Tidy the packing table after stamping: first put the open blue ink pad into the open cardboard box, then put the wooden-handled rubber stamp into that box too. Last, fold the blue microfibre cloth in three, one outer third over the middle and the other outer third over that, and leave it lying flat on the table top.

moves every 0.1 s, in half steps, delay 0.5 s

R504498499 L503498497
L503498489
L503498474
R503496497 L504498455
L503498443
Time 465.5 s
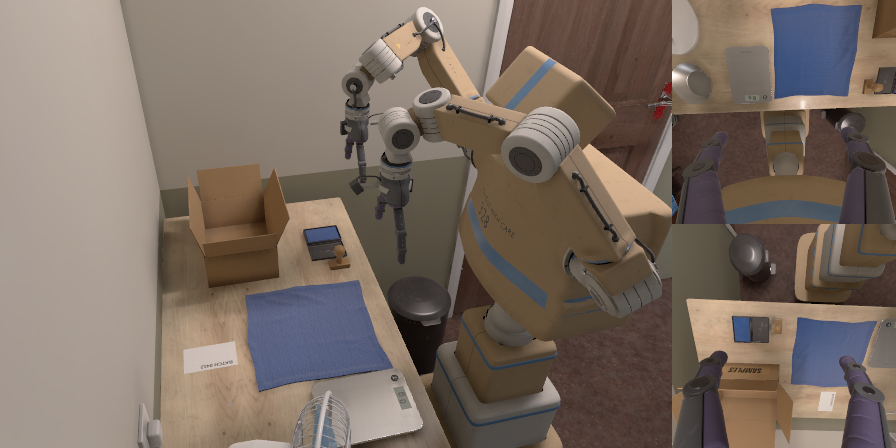C536 R514680554500600500524500403126t500426646i500574647e553604593 L529670473500600500477500597126t500575646i500426647e582600439

L504498439
L504498439
L504498445
L503498451
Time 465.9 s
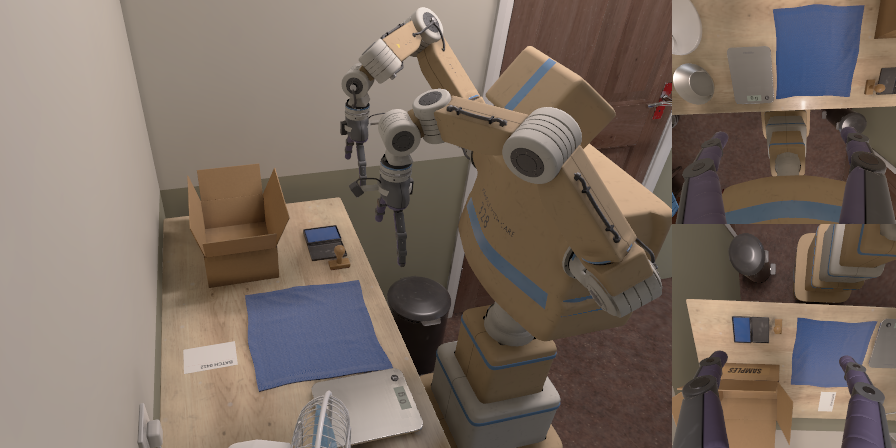C536 R514680555500600500524500403126t500426646i500574647e553604593 L529670468500600500477500597126t500575646i500426647e582598435

L504498468
L504498484
hold
hold
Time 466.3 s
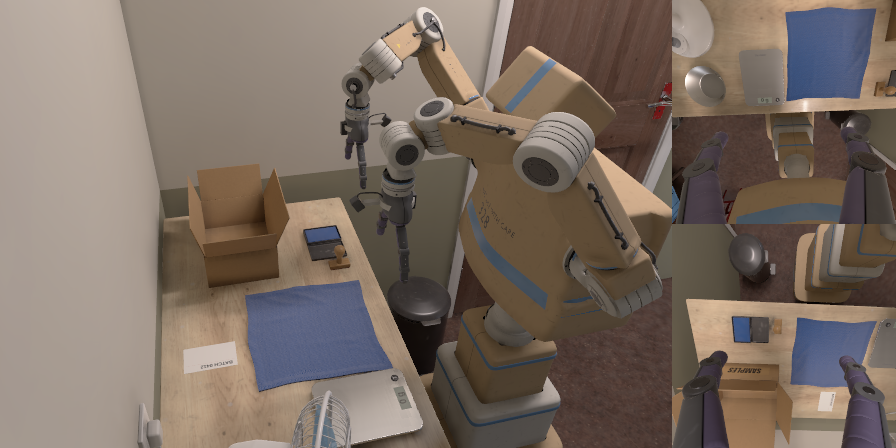C536 R514680554500600500524500403126t500426646i500574647e553604593 L529670456500600500477500597126t500575646i500426647e583596426

hold
hold
L504496499
L505496496
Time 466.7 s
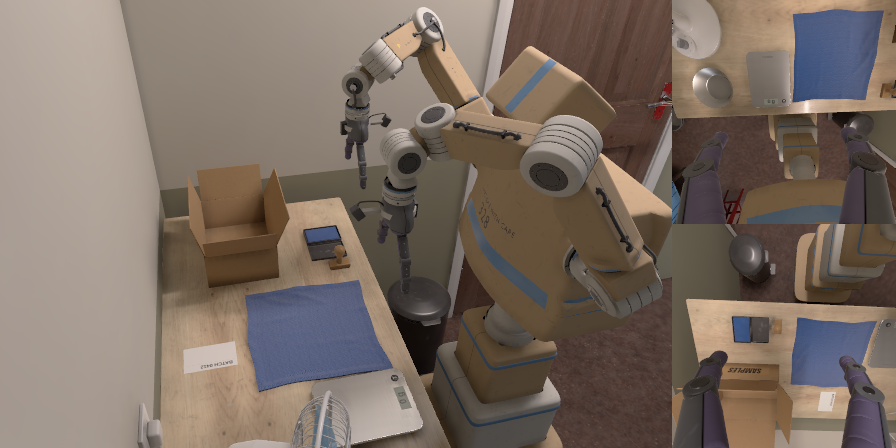C536 R514680554500600500524500403126t500426646i500574647e553604593 L529670452500600500477500597126t500575646i500426647e584596423

L505496496
hold
hold
hold
R502504499e502502493 L504504499e496508501
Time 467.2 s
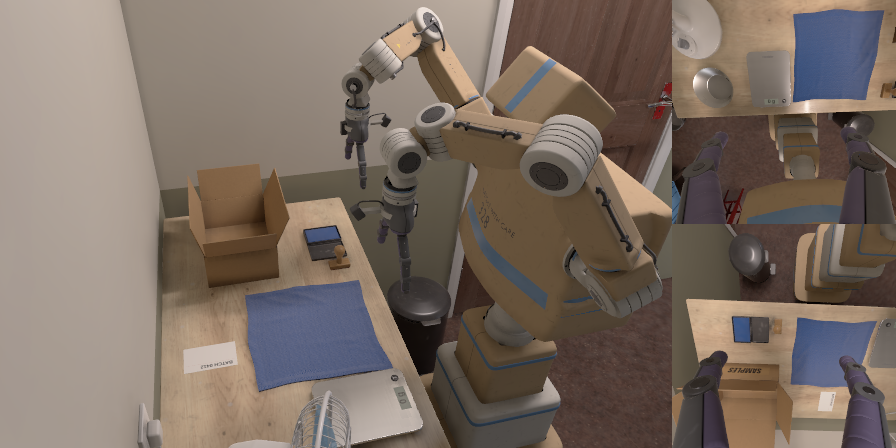C536 R514680554500600500524500403126t500426646i500574647e553604593 L529670452500600500477500597126t500575646i500426647e584596423

R501516498e506506490 L504516499e496520501
R503528497e509518489 L503530497e496534501
R504540499e508530490 L503542497e496544501
R504550499e504538493 L504552499e493550498
R504550499e501540496 L504552499e493548496
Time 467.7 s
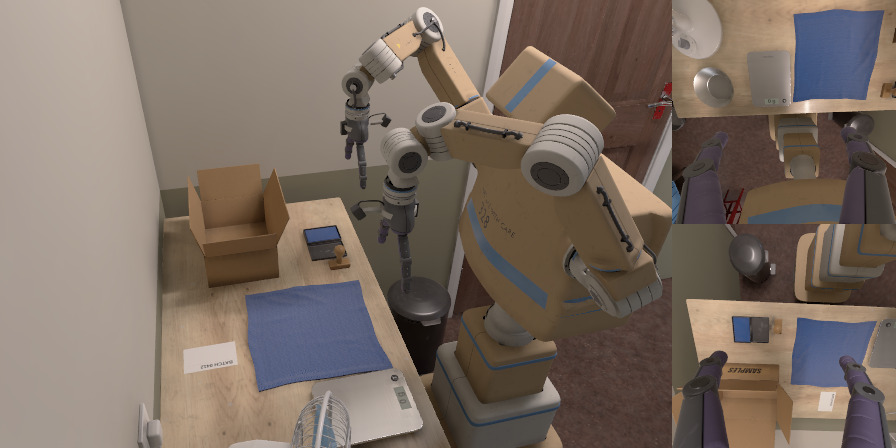C536 R514680554500600500524500403126t500426646i500574647e554604593 L529670452500600500477500597126t500575646i500426647e584596423

R504546499e500540494 L503548497e493546498
R504542499e500538494 L504542499e496546501
R503540497e500538494 L504540499e496546501
R501540498e498540494 L504542499e494546502
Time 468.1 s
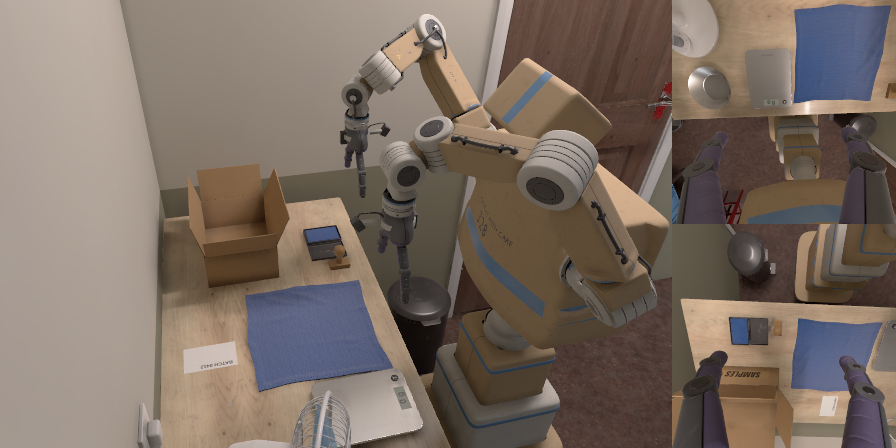C536 R514689554500600500524500403126t500426646i500574647e556610591 L529679452500600500477500597126t500575646i500426647e583604423

R501540498e498538494 L501540498e496544501
R504540499e498540494 L501540498e496544501
R504538499e501540496 L504540499e496544501
R504540499e500540494 L504540499e496546499
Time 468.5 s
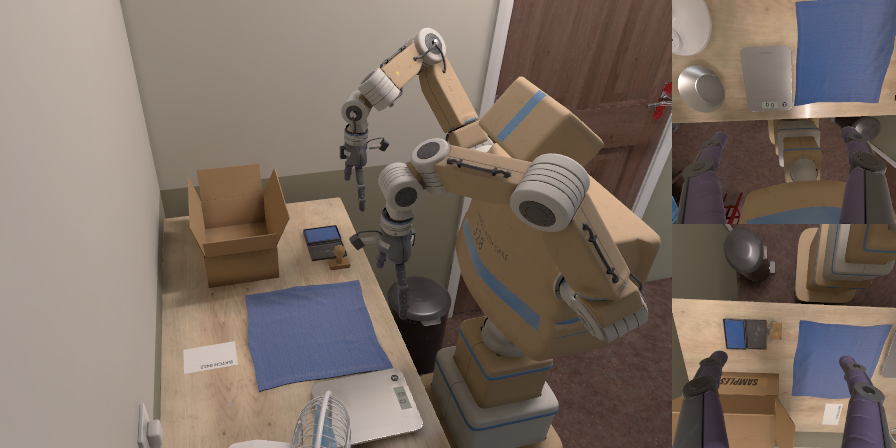C536 R514698554500600500524500403126t500426646i500574647e556616591 L529688452500600500477500597126t500575646i500426647e583611422

R504542499e498540494 L504542499e494546500
R502540499e498538494 L503540497e496544499
R501536498e500536494 L503536497e496542501
R504530499e504536493 L504532499e499542502
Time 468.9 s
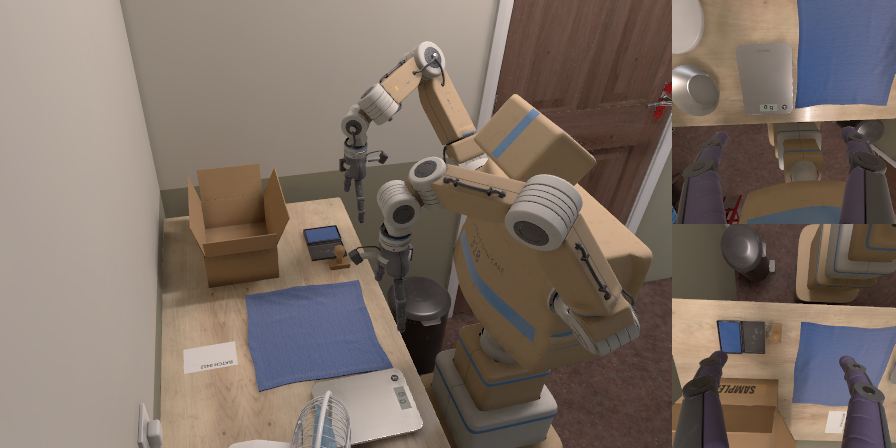C536 R514708554500600500524500403126t500426646i500574647e557626590 L529698452500600500477500597126t500575646i500426647e582622421

R504518499e508526492 L504520499e501534504
hold
hold
hold
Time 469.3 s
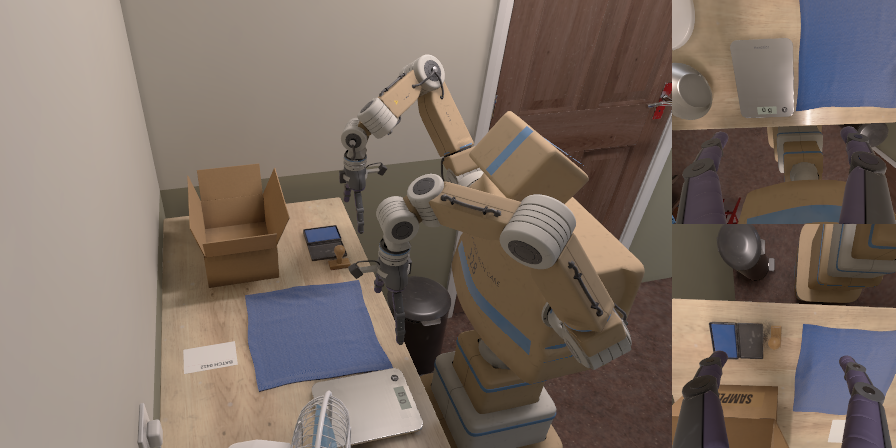C536 R514717554500600500524500403126t500426646i500574647e558634590 L529706452500600500477500597126t500575646i500426647e582630421

hold
hold
hold
R501496502501500502500
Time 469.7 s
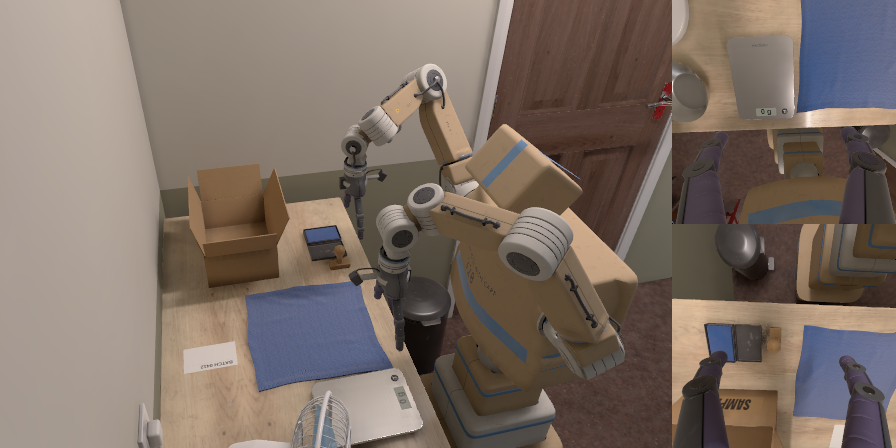C536 R514719554500600500524500403126t500426646i500574647e559637589 L530709452500600500477500597126t500575646i500426647e583634421

R497490511499500504500
R492484523498502507500
R489480536494502510500
R487476549494502514500e534504532
R484472562495502518500e543506536
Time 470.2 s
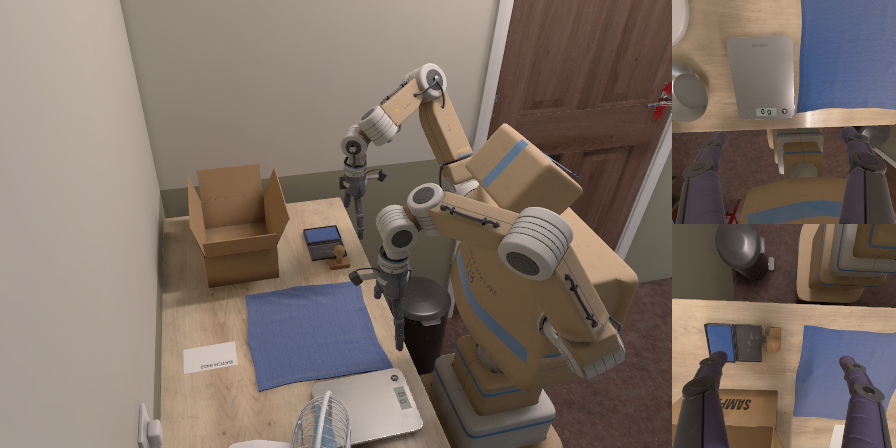C536 R514719554500600500524500403126t500426646i500574647e559637589 L530709452500600500477500597126t500575646i500426647e582634421

R485470573493500521500e547512543
R489474582493500521500e552522552
R493480589491500521500e553532556 L502498499
R498488592491498521500e554542560
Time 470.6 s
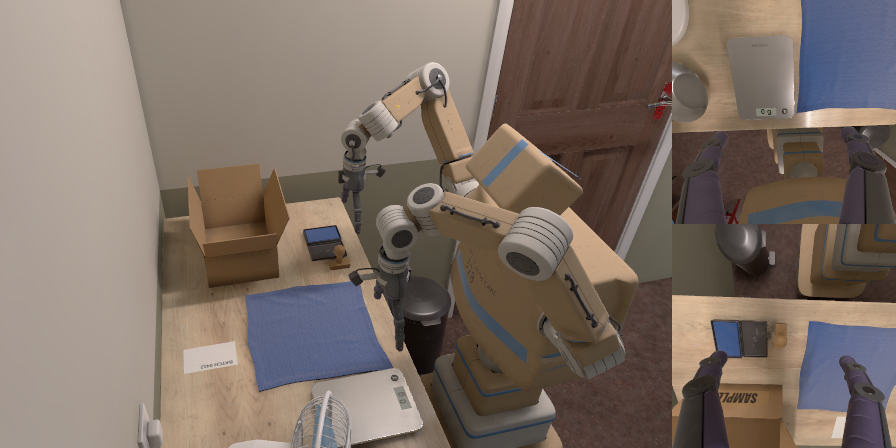C536 R512716560494600497523498403126t500426646i500574647e564638595 L530709452500600500477500597126t500575646i500426647e582634421

R502498591491494521500e552554560
R505512586491490521500e548564562
R507528577491488521500e541574559
R505540563493484519500e529580554
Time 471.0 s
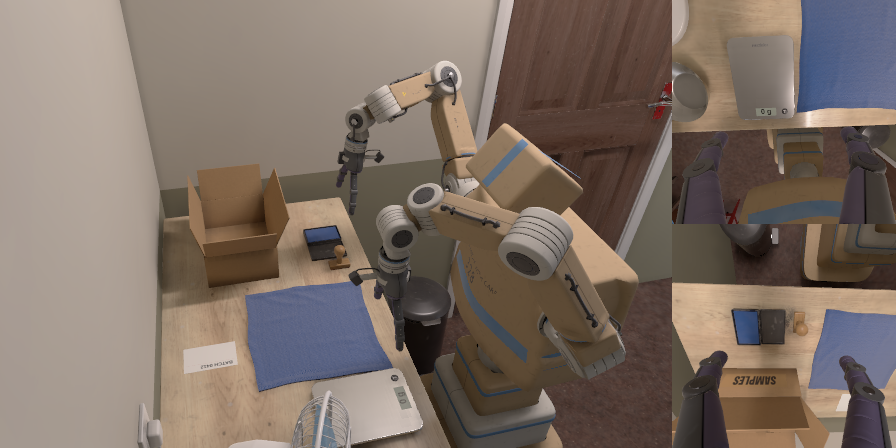C536 R508711576481598491523496403126t500426646i500574647e576642606 L530709452500600500477500597126t500575646i500426647e582634421

R502554547494476516500e515588548
R497562526496470516500e503592541
R489566507498466515500e488590532
R484566488500460516500e474590526
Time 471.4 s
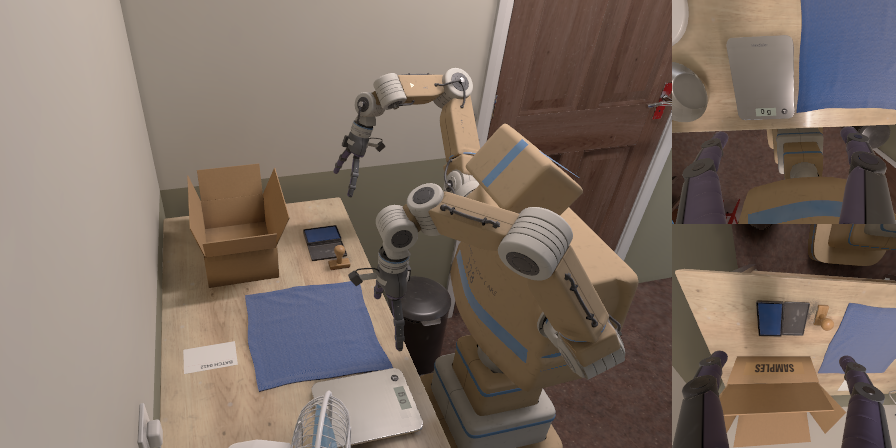C536 R507712594467593482529492405126t500426646i500574647e586656619 L530709452500600500477500597126t500575646i500426647e582634421

R479562475504456515500e464580518
R475556461509452516500e451572509
R470548452512450515500e440558502
R470536450515450517500e441540495
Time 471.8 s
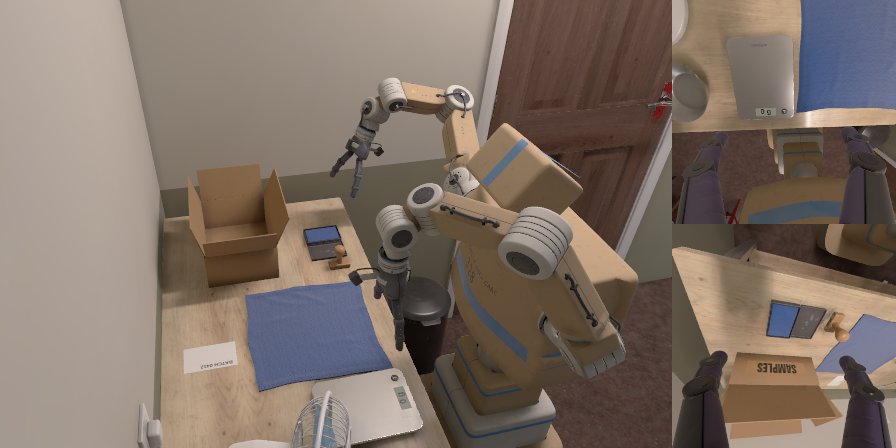C536 R507724603460587470547491412126t500426646i500574647e588674627 L530709452500600500477500597126t500575646i500426647e582635421

R469528448517450518500e437530490
R470518452519450518500e441520487
R472508460521454517500
R476504465523456516500
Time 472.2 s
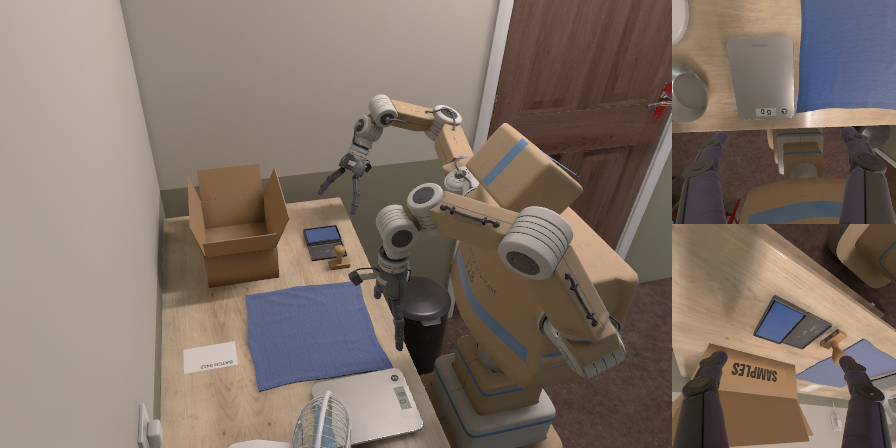C536 R502737597462584460573500432126t500426646i500574647e579689630 L529709452500600500477500597126t500575646i500426647e582634421

R478498473523462516500e454500484
R480494479522468513500e460496484
R483490484520472511500e469484486 Le495502504
R487490489517476510500e477482485
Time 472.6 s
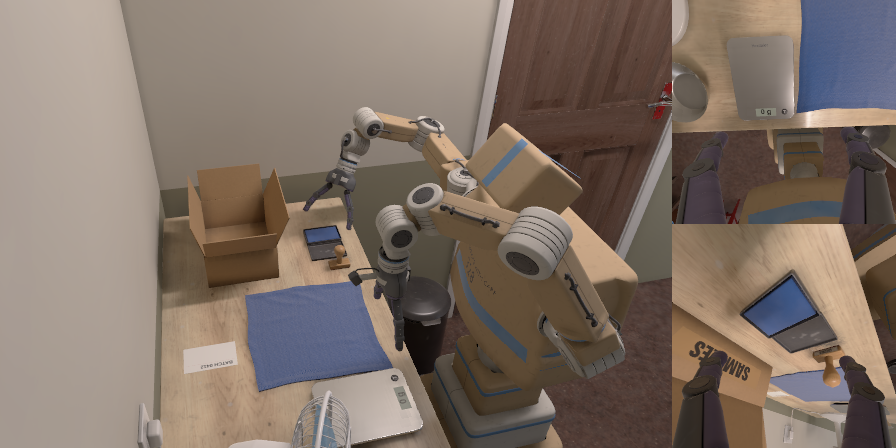C536 R495743587467585458591517463126t500426646i500574647e567693627 L529709452500600500477500597126t500575646i500426647e582635421

R492490494513484509500
R496492495510490506500
R499494496505494503500
hold
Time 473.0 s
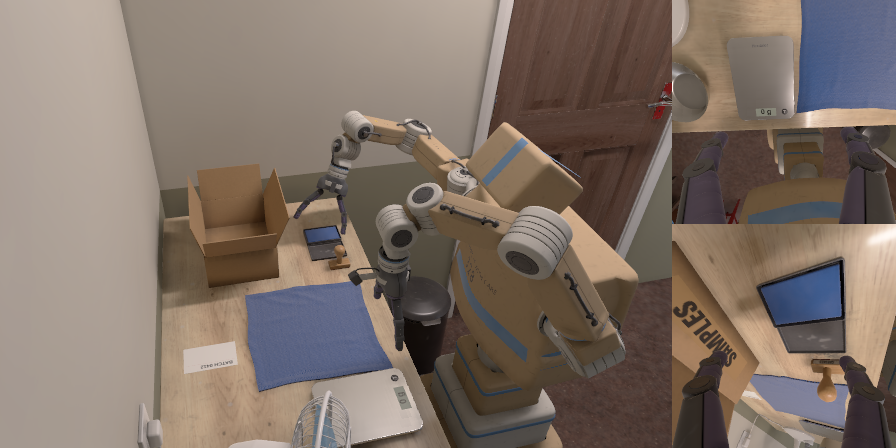C536 R490743582469588463595530492126t500426646i500574647e559692624 L529709452500600500477500597126t500575646i500426647e582634421

hold
hold
hold
hold
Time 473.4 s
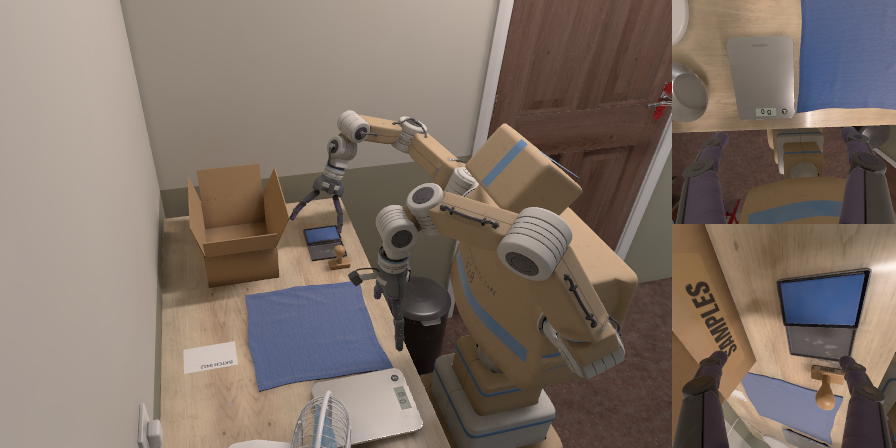C536 R488742581469589467594535505126t500426646i500574647e557690623 L530709452500600500477500597126t500575646i500426647e582635421

R505494496
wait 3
R501510498506500498500t500501500i500499500
R503524495512500497500t500505502i500493503
R503532495519500495500t500501500i500499500
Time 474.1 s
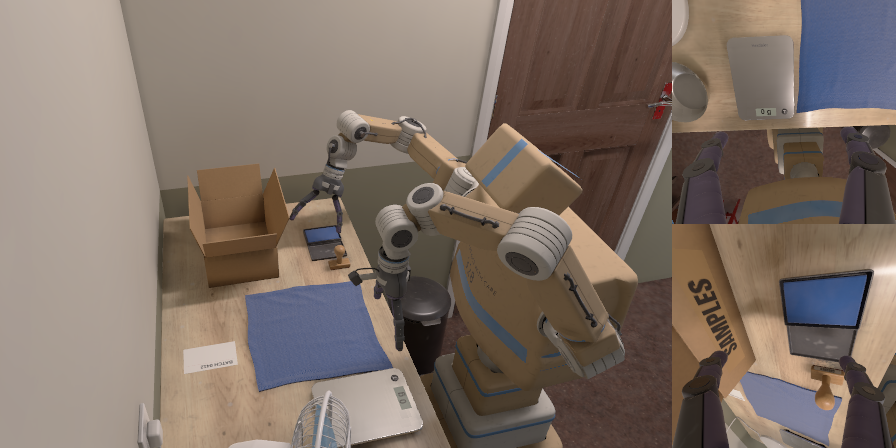C536 R488742581469589467593535506126t500426646i500574647e557690623 L530709452500600500477500597126t500575646i500426647e582635421

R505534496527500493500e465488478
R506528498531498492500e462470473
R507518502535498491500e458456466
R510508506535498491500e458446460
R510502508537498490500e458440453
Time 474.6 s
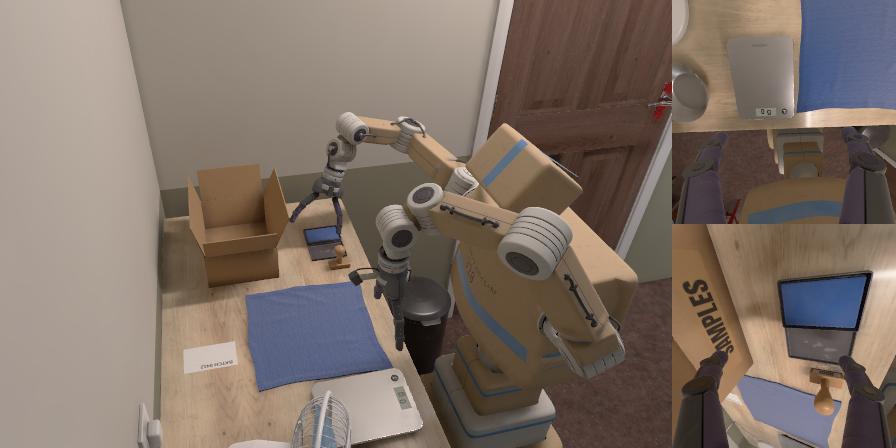C536 R488746580470591472594533508125t500428647i500570648e554690621 L529709452500600500477500597126t500575646i500426647e582635421

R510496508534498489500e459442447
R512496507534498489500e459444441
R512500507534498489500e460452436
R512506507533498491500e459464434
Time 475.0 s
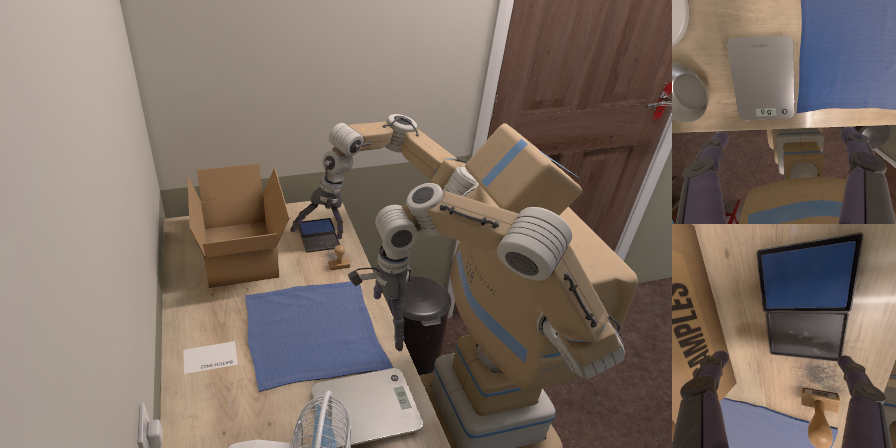C536 R489752581477597493596524515126t500427646i500572647e546682615 L529709452500600500477500597126t500575646i500426647e582635421

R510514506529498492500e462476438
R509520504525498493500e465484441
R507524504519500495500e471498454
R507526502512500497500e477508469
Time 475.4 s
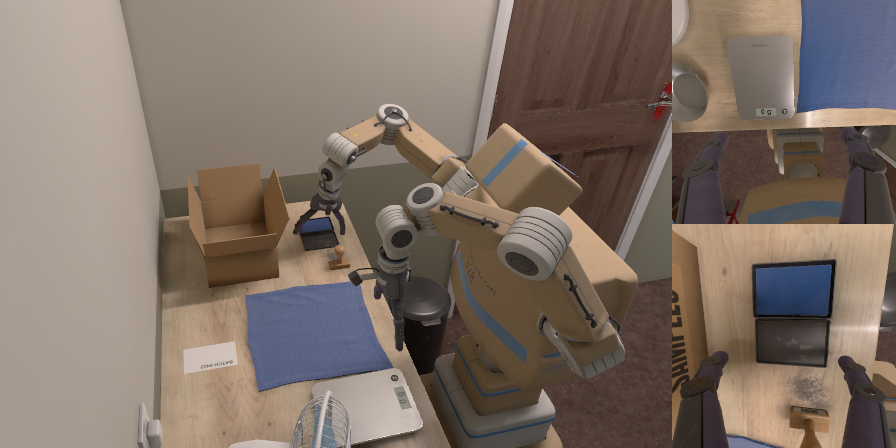C536 R490752583483598513597514521126t500427646i500572647e540673607 L529709452500600500477500597126t500575646i500426647e582635421

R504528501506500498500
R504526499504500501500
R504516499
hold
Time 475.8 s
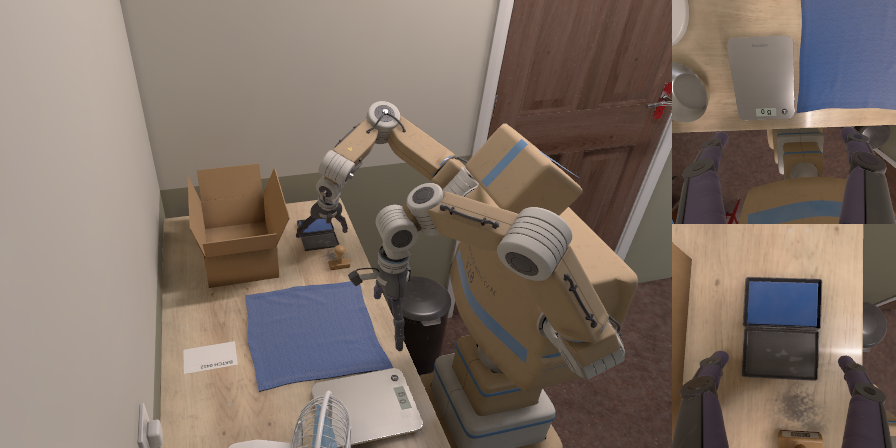C536 R492756585489593535597502524126t500427646i500572647e532667593 L529709452500600500477500597126t500575646i500426647e582635421

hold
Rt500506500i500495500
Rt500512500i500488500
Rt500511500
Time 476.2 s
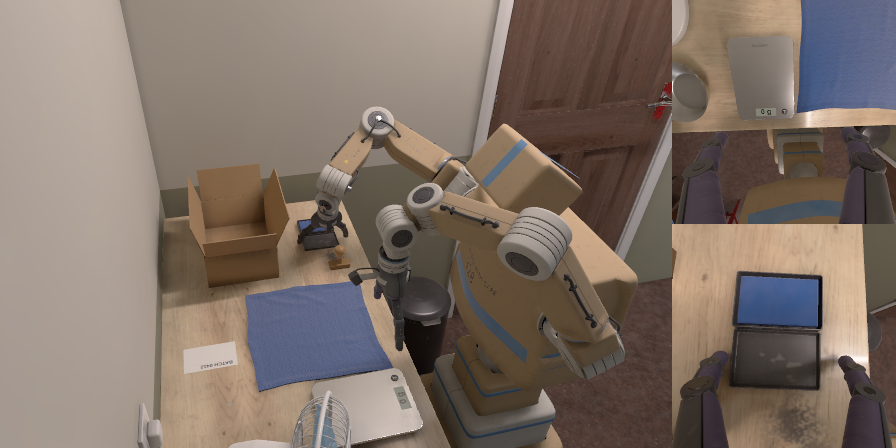C536 R493762586490591540597500524126t500427646i500572647e529670590 L529709452500600500477500597126t500575646i500426647e582635421

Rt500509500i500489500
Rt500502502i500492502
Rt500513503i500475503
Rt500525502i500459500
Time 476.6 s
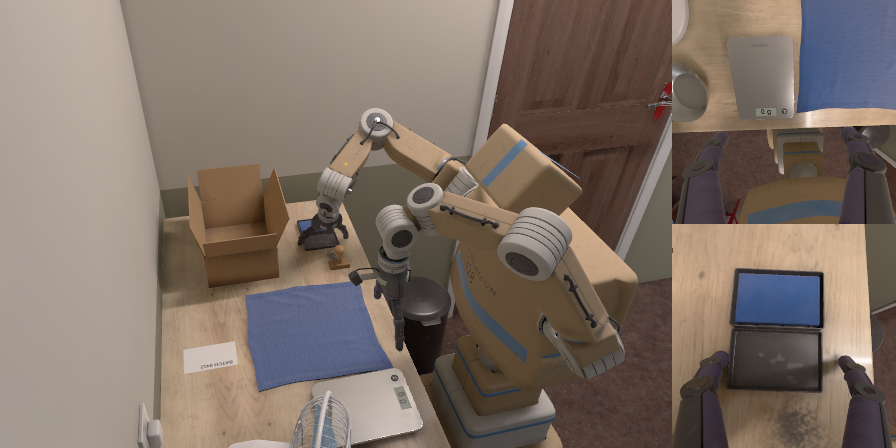C536 R493762586490591540597500524123t500430646i500570647e529670591 L530709452500600500477500597126t500575646i500426647e582635421

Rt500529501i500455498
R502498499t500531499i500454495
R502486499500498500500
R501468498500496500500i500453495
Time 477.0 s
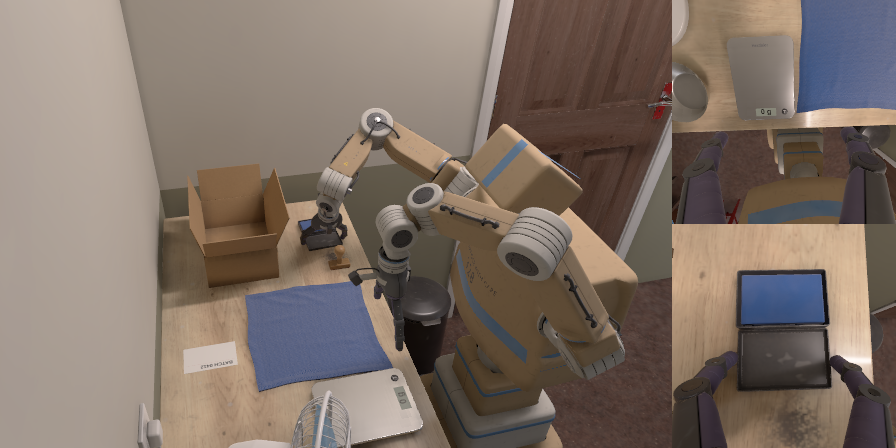C536 R493762586490591540597500524107t500438647i500561647e529670591 L530709452500600500477500597126t500575646i500426647e582635421

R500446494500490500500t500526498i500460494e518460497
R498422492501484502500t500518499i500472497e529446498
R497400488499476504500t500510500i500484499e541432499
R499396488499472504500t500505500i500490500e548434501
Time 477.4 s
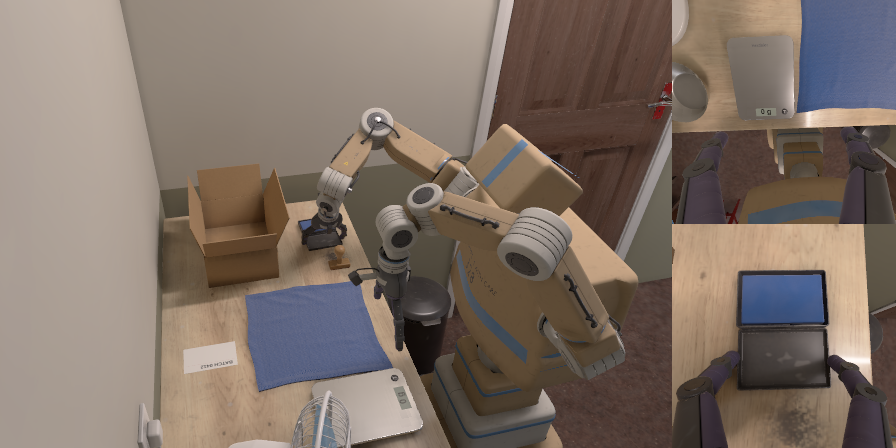C536 R493760586490591540597500524090t500445648i500552648e530669591 L529709452500600500477500597126t500575646i500426647e582635421

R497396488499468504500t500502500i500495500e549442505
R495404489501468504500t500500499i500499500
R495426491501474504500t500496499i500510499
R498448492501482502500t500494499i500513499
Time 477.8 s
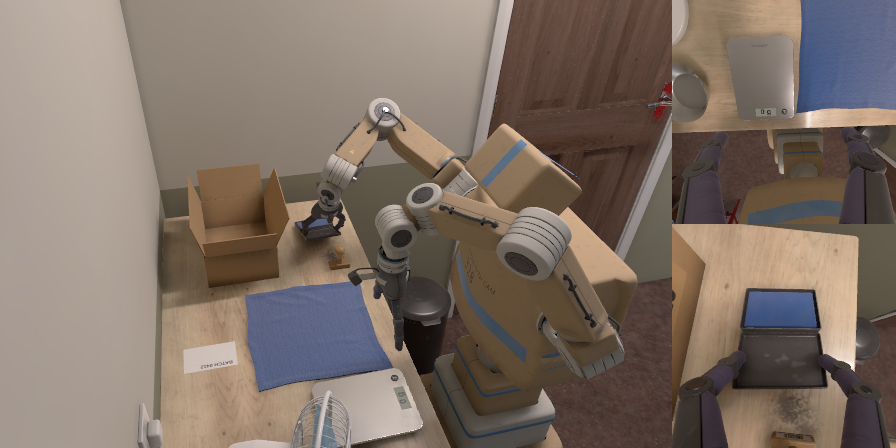C536 R492747585484591538594502535085t500447647i500549648e536659591 L529709452500600500477500597126t500575646i500426647e582635421

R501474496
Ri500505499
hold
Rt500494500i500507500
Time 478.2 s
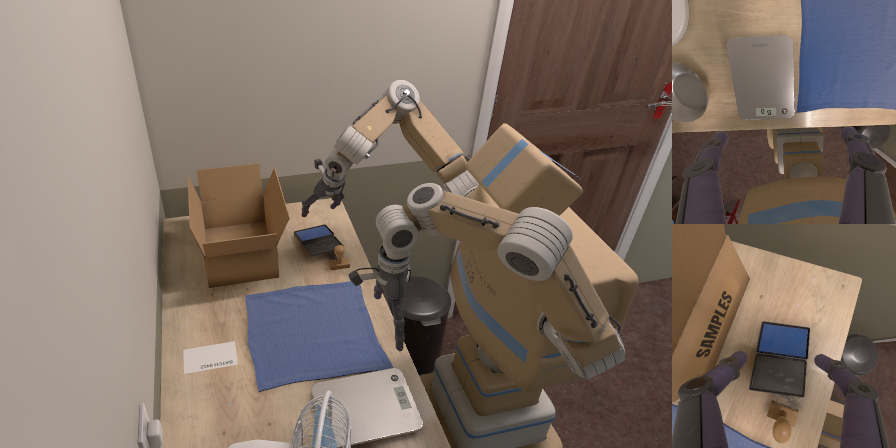C536 R490728582474591533584505554083t500447647i500547648e545649593 L530709452500600500477500597126t500575646i500426647e582635421

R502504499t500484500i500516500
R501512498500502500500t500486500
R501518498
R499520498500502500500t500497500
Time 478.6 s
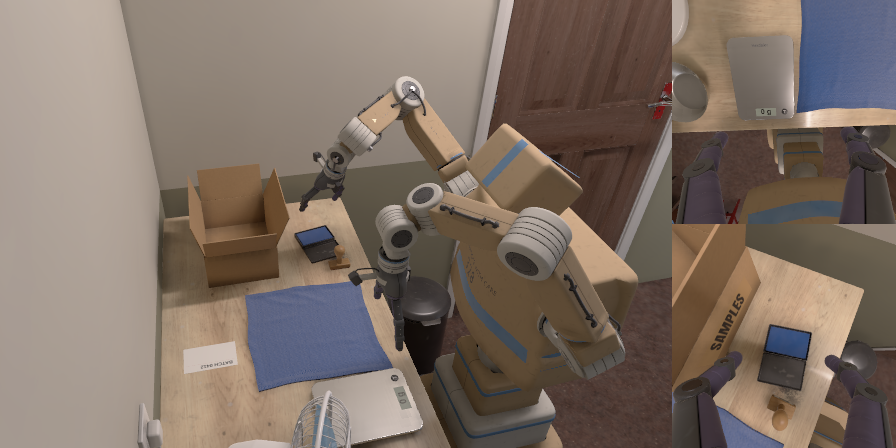C536 R490725582473591532582505557097t500443646i500556647e547649594 L529709452500600500477500597126t500575646i500426647e582635421

R500528500500504500500t500499500
R500536500499506498500
R498540499498506499500
R498542499498506499500
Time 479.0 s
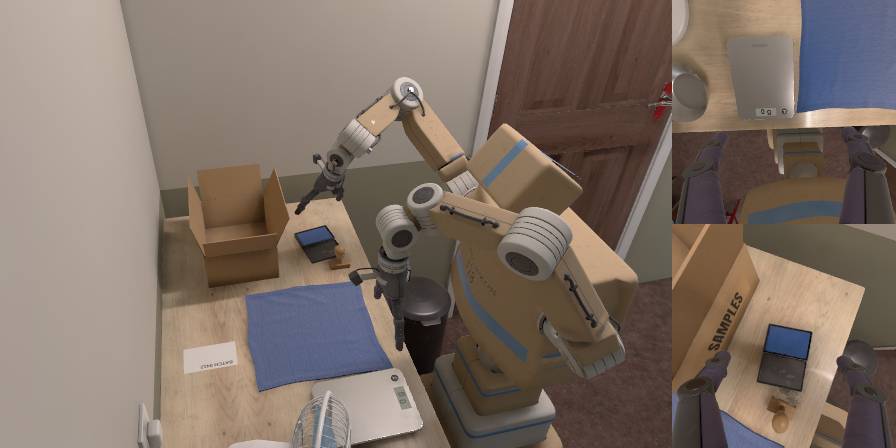C536 R490728582473591532583504556126t500428646i500572647e545650594 L529709452500600500477500597126t500575646i500426647e582635421

R499544502500508500500
R499544504501510498500
R499546504501510498500
R499548502501510498500
